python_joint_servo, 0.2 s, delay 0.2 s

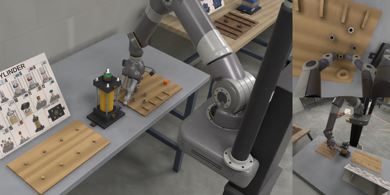R joints 14 52 -5 96 0 39 -135, 603 -166 25, -1 3 -100, -17 98 3, 25, tips 0 -26 176, 30 125 157, 0 23 178, -30 122 159. Torso joints 829. Base. Camera -253 967 1101, 44 -65 -62, -78 -62 10
arm.servo_j([0.243, 0.910, -0.086, 1.674, -0.009, 0.675, -2.353])
arm.gripper.move(0.025)
arm.move_thumb(0.000, -0.026, 0.176)
arm.move_index(0.030, 0.125, 0.157)
arm.move_middle(0.000, 0.023, 0.178)
arm.move_ring(-0.030, 0.122, 0.159)
torso.move(0.829)
base.move(0.000, 0.000, 0.000)

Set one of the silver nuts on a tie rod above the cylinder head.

arm.servo_j([0.244, 0.910, -0.085, 1.677, -0.006, 0.669, -2.352])
arm.gripper.move(0.018)
arm.move_thumb(0.000, -0.021, 0.176)
arm.move_middle(0.000, 0.019, 0.178)
arm.move_ring(-0.030, 0.125, 0.157)
